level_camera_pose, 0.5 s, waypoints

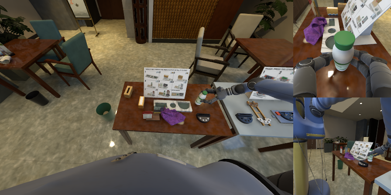R 502 717 528, -75 64 16, 22 1 98, 48, tips 0 -35 176, 15 35 178, -15 36 178. Base. Camera 1586, -1 80 60, 100 1 0
R625679382425564516522501598048t500500500i500500500m500500500 B500500500

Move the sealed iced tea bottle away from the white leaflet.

R625682382425564517522500598033t500523492i500482495m500481495
